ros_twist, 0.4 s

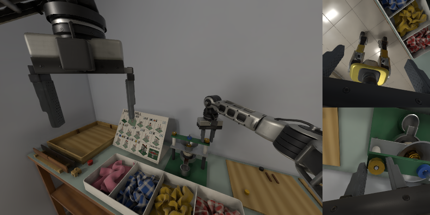R 533 -407 1052, 0 0 -100, 30 95 0, 35. L 341 31 1315, 0 0 -100, 0 -100 0, 110. Base. Camera 129 -28 1388, 91 -28 -30, -29 -96 0

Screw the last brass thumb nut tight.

right_twist: {linear: {x: 0.000, y: -0.001, z: 0.000}, angular: {x: 0.00, y: 0.00, z: 0.00}}
right_gripper: {position: 0.000}
left_twist: {linear: {x: 0.000, y: 0.000, z: 0.000}, angular: {x: 0.00, y: 0.00, z: 0.00}}
left_gripper: {position: 0.110}
cmd_vel: {linear: {x: 0.000, y: 0.000}, angular: {z: 0.000}}
